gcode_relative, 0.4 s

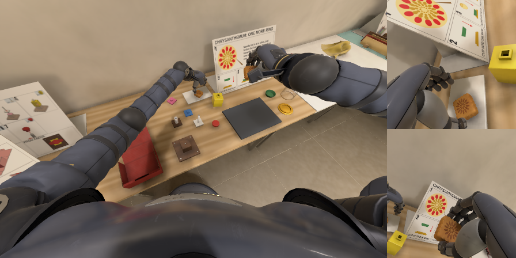R 520 -201 321, 47 5 -88, 88 9 47, 40, tips 15 16 125, 21 71 126, 4 71 125, -13 71 122, -28 68 109. L 712 -34 67, 9 -7 -99, -77 63 -11, 66, tips 15 -6 124, 21 -87 125, 4 -87 125, -12 -88 121, -27 -90 109. Base. Camera 116 0 614, 50 0 -87, 0 -100 0

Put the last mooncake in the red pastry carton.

T1 G91 G1 X0.0 Y0.0 Z0.0 A0.0 B0.0 C0.0 S25.3
T2 G91 G1 X-1.0 Y0.5 Z-35.6 A1.6 B2.0 C-0.2 S66.0
